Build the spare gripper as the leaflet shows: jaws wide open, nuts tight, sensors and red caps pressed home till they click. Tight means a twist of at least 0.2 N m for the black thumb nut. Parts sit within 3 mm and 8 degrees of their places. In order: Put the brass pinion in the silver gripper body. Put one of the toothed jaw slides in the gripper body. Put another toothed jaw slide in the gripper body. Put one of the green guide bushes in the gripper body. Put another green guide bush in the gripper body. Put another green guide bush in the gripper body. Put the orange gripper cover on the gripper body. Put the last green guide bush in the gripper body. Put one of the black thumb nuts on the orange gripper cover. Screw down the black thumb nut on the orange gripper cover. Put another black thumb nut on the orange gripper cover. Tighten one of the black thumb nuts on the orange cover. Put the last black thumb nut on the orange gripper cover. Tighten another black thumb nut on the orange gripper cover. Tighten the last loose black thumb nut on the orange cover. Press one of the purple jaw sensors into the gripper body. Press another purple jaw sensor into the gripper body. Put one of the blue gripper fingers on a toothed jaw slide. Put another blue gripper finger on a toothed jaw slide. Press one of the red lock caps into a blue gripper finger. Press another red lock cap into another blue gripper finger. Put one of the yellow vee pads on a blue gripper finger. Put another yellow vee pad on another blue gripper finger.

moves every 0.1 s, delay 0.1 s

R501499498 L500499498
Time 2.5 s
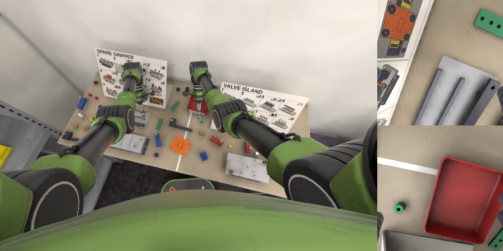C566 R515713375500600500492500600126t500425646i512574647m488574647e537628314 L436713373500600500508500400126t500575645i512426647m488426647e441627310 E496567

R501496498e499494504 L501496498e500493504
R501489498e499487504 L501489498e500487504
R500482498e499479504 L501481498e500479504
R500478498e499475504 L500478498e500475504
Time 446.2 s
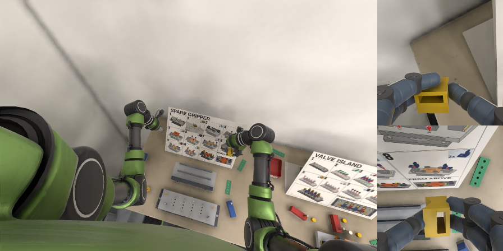C559 R556699331500600500598500478012t500485644i512515645m488513646e560655243 L457705375504588547566533432015t500515643i512492643m488474648e451655276 E516559

L520498463509542521500m500538482
L528498461507541522500t500476488i500502499m500540480
L530497461505541523500
L527497462505541523500
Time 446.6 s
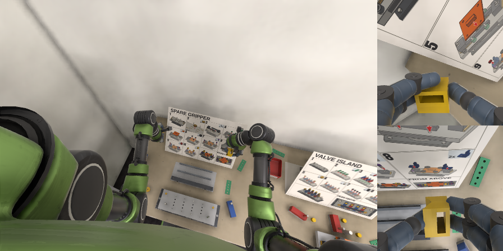C559 R556699331500600500598500478012t500485644i512515645m488513646e560655243 L465704362508584553515552416015t500515643i512492643m488474648e453656263 E516559

R500499499 L520497464504541523500i500501500
L515497465504541523500
L512497466503541522500
L512497467503542522500
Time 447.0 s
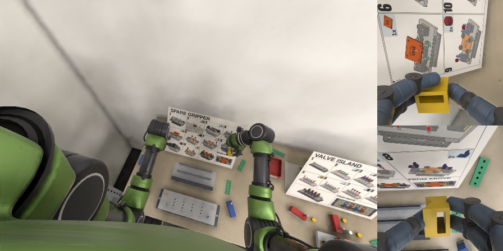C559 R555698331500600500598500478012t500485644i512515645m488513646e560655243 L472704350511584553459552425015t500515643i512492643m488474648e450656252 E516559

L514497469502542521500
L516497470500542521500
L520496473499542520500
L523496477497543520500
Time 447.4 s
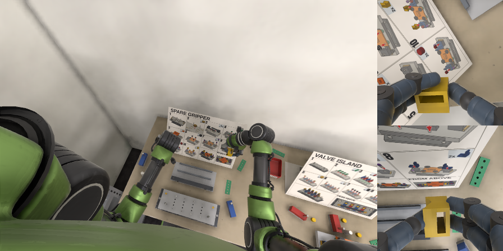C559 R556698331500600500598500478012t500485644i512515645m488513646e560655243 L478702338515587546413534465015t500515643i512492643m488474648e442654244 E516559

L526496481496543519500t500481492i500496502m500537482
L529496485494543518500t500485494i500492503m500534484
L530496490493543517500
L531496495491543517500t500484494i500494502
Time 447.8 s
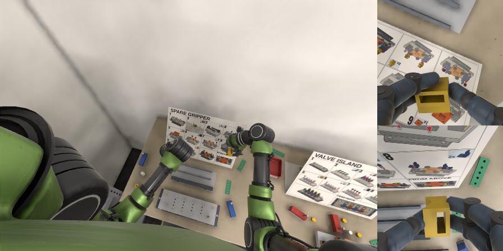C559 R556698331500600500598500478012t500485644i512515645m488513646e560655243 L487701333516593534401514507017t500516644i512489645m488474647e440654246 E516559

L532496500490543517500i500499500m500532485
L532495503488543516500t500482493i500503499
L532496506488543515500
L531496508489544513500t500480491m500532485
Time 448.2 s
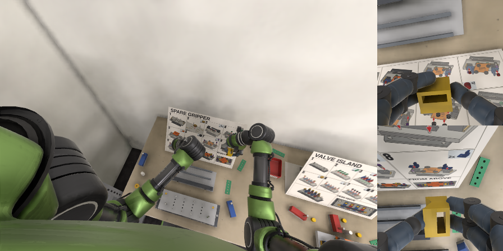C559 R555698331500600500598500478012t500485644i512515645m488513646e560655243 L499700333508599512421499561019t500518645i512487645m488476646e447656256 E516559

L531496509491545510500t500479491
L531496509494546507500i500503499m500533484
L531496509497547504500t500477489i500504498m500534483
L532496508499547502500t500474487i500506498m500536482
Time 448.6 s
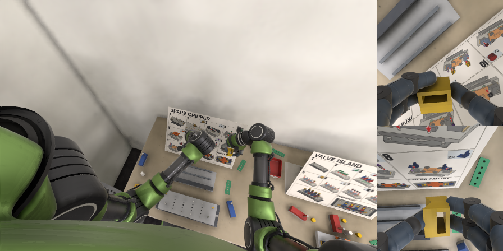C559 R555698331500600500598500478012t500485644i512515645m488513646e560655243 L510699336500600501465500594019t500518645i512488645m488476646e453656261 E516559

L532496508500547500500t500473486i500507497m500537481
L532496509500547499500i500506498
L526496507500539499500t500474487i500504499
L515497504501523499500
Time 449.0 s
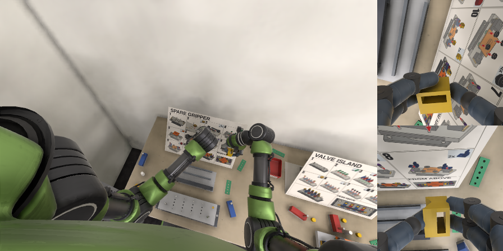C559 R555698331500600500598500478012t500485644i512515645m488513646e560655243 L520698339499600500514500599017t500517644i512490644m488475646e455656263 E516559

hold
hold
hold
hold
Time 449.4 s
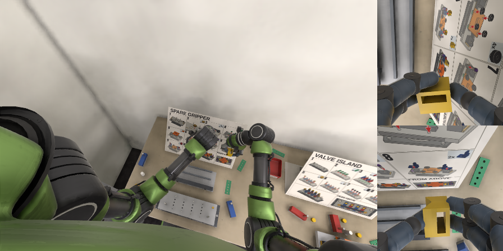C559 R555698331500600500598500478012t500485644i512515645m488513646e560655243 L523698340500600501527499596017t500517644i512490645m488475646e455656264 E516559

hold
R499500499 L499500499
R499500500
L498500499
hold
R499499499
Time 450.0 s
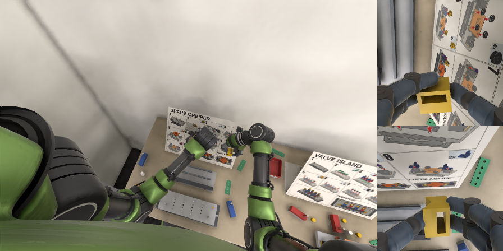C559 R555699331500600500598500478012t500485644i512515645m488513646e560655243 L522698340500600501527499596017t500517644i512490645m488475646e455656264 E516559

hold
hold
B499498500
Li500502499m500538480 B498494500
B495489500
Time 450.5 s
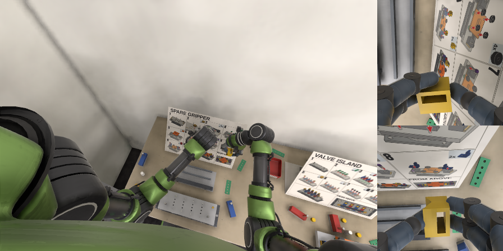C559 R555699331500600500598500478012t500485644i512515645m488513646e560655243 L522698340500600501527499596017t500517644i512490645m488475646e455656263 E516559

B493483500
B490476500
B488471501
B485466501
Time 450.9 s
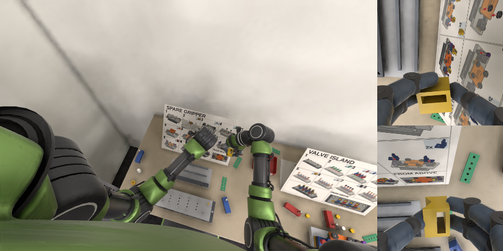C559 R556698331500600500598500478012t500485644i512515645m488513646e560655243 L523698339501600500527499596017t500517644i512489645m488475646e455656264 E516559

B483461500
B482455500
B480451501
B478448501
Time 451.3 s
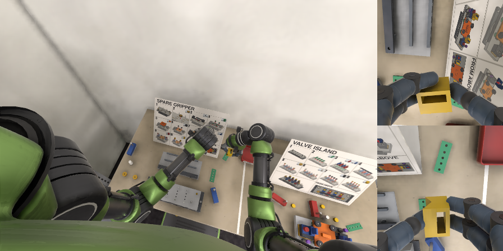C559 R556698331500600500598500478012t500485644i512515645m488513646e559655244 L522698339501600501527499596017t500517644i512489645m488475646e454656265 E516559

B476444500
L501499498 B475441500
B474438501
B474436501
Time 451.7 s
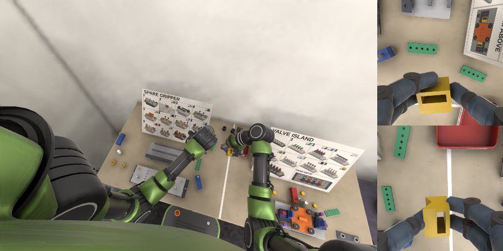C559 R555698331500600500598500478012t500485644i512515645m488513646e558655245 L522698339500600501527499596017t500517644i512489645m488475646e453656266 E516559

B473435501
B472434501
Rm500473485 B472433500
B472433500
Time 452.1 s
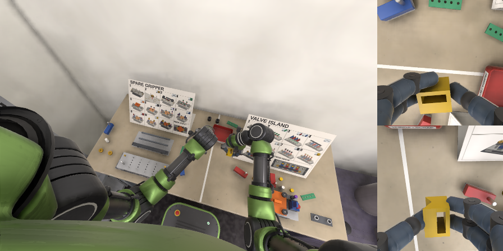C559 R555699331500600500598500478012t500485644i512515645m488513646e557655245 L522698340500600501527499596017t500517644i512489645m488475646e452656266 E516559

B472434501
B473435501
B474437501
B474440501
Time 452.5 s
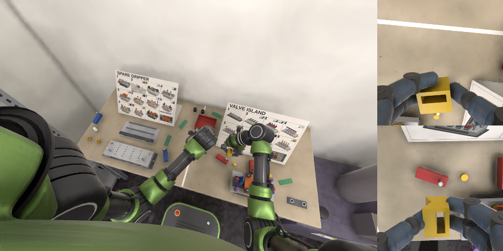C559 R555698331500600500598500478012t500485644i512514645m488513646e557655246 L522698340500600501527499596017t500517644i512489645m488475646e452656266 E516559

B475442500
B477445500
B479449501
Lt500475488i500501500m500539479 B480453501
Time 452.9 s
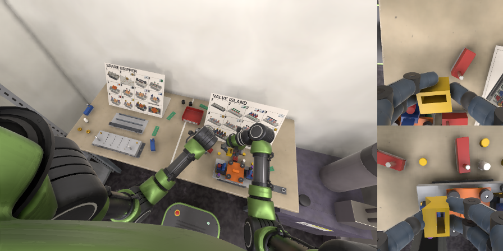C559 R555699332499600500598500478012t500485644i512514645m488513646e557655245 L522698340500600501527499596017t500517644i512489645m488475646e452656266 E516559

L498500500499501500500 B482457500
B484462500
B486468500
B489473501
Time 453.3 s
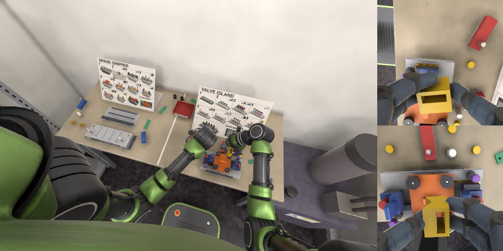C559 R555699332499600500598501478012t500485644i512514645m488513646e559655244 L522698340500600500528500596017t500517644i512489645m488475646e454656265 E516559

B491479501
B493484500
B496490500
hold
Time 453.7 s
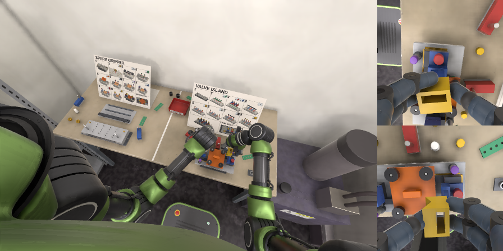C559 R555699332499600500598500478012t500485644i512514645m488513646e559655244 L522698340500600500528500596017t500517644i512489645m488475646e454656265 E516559

hold
hold
L497507498502508498500
L498514496504515497500
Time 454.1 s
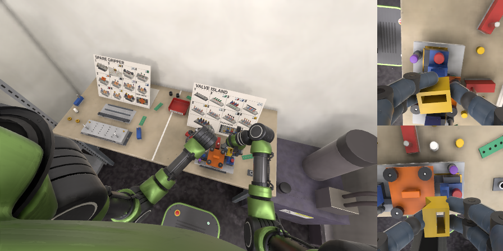C559 R555699331500600500598500478012t500485644i512514645m488513646e560655243 L522698340500600500528500596017t500517644i512489645m488475646e456656264 E516559

L498513496504513498500
hold
hold
L500500500500501499500
